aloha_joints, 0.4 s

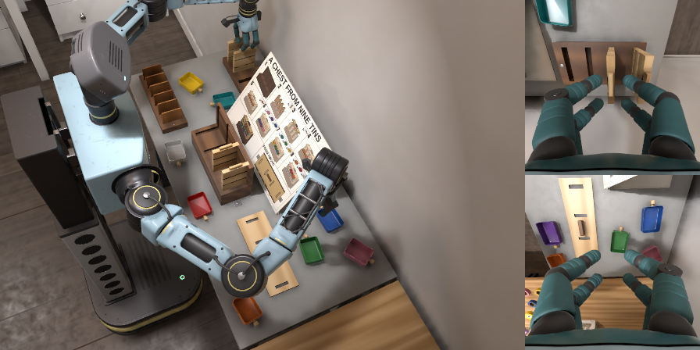R joints 84 64 -64 97 90 -111 33, 471 -344 247, 0 0 -100, 100 -2 0, 29, tips 19 -22 131, 19 22 131, -19 22 131, -19 -22 131. L joints 96 44 -99 57 96 -88 -77, 592 363 154, 0 0 -100, 0 100 0, 25, tips 19 21 130, 19 -21 131, -19 -21 131, -19 21 131. Torso joints 655. Base. Camera 39 -752 1352, 28 43 -86, 91 -42 8
[1.678, 0.761, -1.732, 0.998, 1.683, -1.539, -1.344, 0.22, 0.019, 0.021, 0.130, 0.019, -0.021, 0.131, -0.019, -0.021, 0.131, -0.019, 0.021, 0.131, 1.468, 1.121, -1.118, 1.697, 1.566, -1.932, 0.581, 0.26, 0.019, -0.022, 0.131, 0.019, 0.022, 0.131, -0.019, 0.022, 0.131, -0.019, -0.022, 0.131, 0.655, 0.000, 0.000, 0.000]

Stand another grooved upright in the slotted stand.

[1.630, 0.762, -1.732, 1.007, 1.672, -1.493, -1.327, 0.22, 0.019, 0.021, 0.130, 0.019, -0.020, 0.131, -0.019, -0.021, 0.130, -0.019, 0.020, 0.131, 1.468, 1.121, -1.118, 1.697, 1.566, -1.932, 0.581, 0.26, 0.019, -0.022, 0.131, 0.019, 0.022, 0.131, -0.019, 0.022, 0.131, -0.019, -0.022, 0.131, 0.655, 0.000, 0.000, 0.000]
